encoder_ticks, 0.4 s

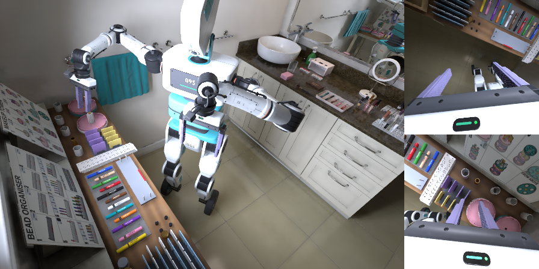R joints 74 114 -74 122 -87 75 14, 308 -508 202, 24 -2 -97, -8 -100 0, 43. L joints 109 40 -80 103 111 -108 68, 407 168 353, 0 0 -100, 0 -100 0, 128. Torso joints 402. Base. Camera 965 352 961, -70 -22 -68, -40 91 10
2890,3343,1211,3439,1059,2898,2210,43,3292,2501,1142,3225,3307,820,2826,128,402,0,0,2048

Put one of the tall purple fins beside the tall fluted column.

2810,3237,1167,3462,906,2852,2634,43,3293,2502,1142,3226,3308,820,2827,128,402,0,0,2048
